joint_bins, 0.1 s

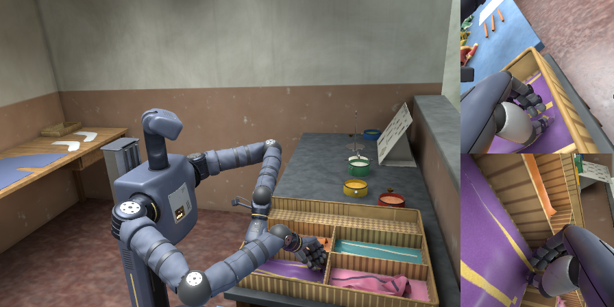R joints 72 25 -77 91 71 -48 -41, 602 34 817, 52 5 -85, -8 100 1, 8, tips 15 34 124, 21 56 126, 4 57 126, -13 58 122, -29 60 110. L joints 96 39 -105 122 92 -40 -6, 389 9 820, 0 -2 -100, -6 100 -2, 8, tips 15 -34 123, 21 -57 125, 4 -57 125, -13 -56 122, -28 -58 110. Torso joints 555. Base. Camera 819 -1015 1630, -40 85 -34, 91 40 -8

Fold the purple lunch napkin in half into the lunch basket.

129 128 128 128 128 127 128 56 128 128 128 128 127 128 129 129 128 128 129 128 129 129 128 128 129 129 128 129 127 127 55 128 128 128 128 129 128 128 128 128 127 124 129 129 128 127 128 128 128 128
